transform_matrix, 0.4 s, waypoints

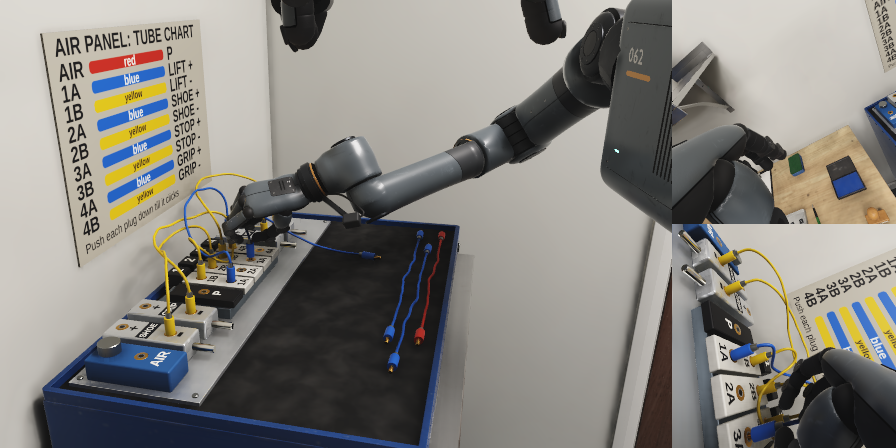R 621 -289 71, 48 -32 -81, 83 45 32, 7, tips 17 30 107, 25 63 109, 6 44 75, -13 40 67. L 420 333 442, 0 0 -100, -100 0 0, 96, tips 17 13 122, 29 -106 123, 6 -107 125, -18 -107 121. Base. Camera 460 652 453, 1 -94 -35, -100 -1 0
right matrix: -0.264 0.834 0.485 0.621 0.834 0.450 -0.320 -0.289 -0.485 0.320 -0.814 0.071; gripper: 0.007; thumb: 0.017 0.030 0.107; index: 0.025 0.063 0.109; middle: 0.006 0.044 0.075; ring: -0.013 0.040 0.067
left matrix: 0.000 -1.000 0.004 0.420 -1.000 0.000 -0.003 0.333 0.003 -0.004 -1.000 0.442; gripper: 0.096; thumb: 0.017 0.013 0.122; index: 0.029 -0.106 0.123; middle: 0.006 -0.107 0.125; ring: -0.018 -0.107 0.121
base: 0.000 0.000 0.000

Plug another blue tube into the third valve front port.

right matrix: -0.264 0.836 0.482 0.622 0.835 0.448 -0.319 -0.290 -0.482 0.318 -0.816 0.067; gripper: 0.012; thumb: 0.019 0.026 0.109; index: 0.026 0.064 0.109; ring: -0.013 0.041 0.067
left matrix: 0.000 -1.000 0.002 0.421 -1.000 0.000 -0.002 0.332 0.002 -0.002 -1.000 0.441
